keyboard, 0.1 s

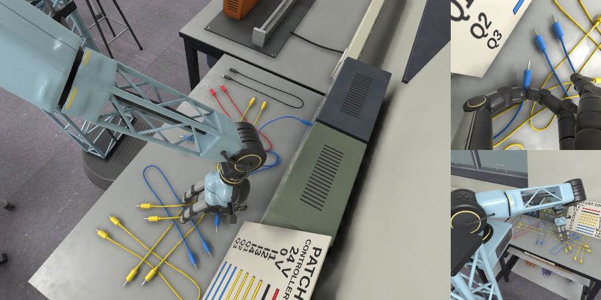R -5 695 164, -19 95 -25, -98 -19 1, 0, tips 0 -12 159, 30 94 176, 0 7 161, -30 95 176. Camera 712, 2 89 46, 100 -3 0

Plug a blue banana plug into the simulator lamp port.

> w1 k1 q3
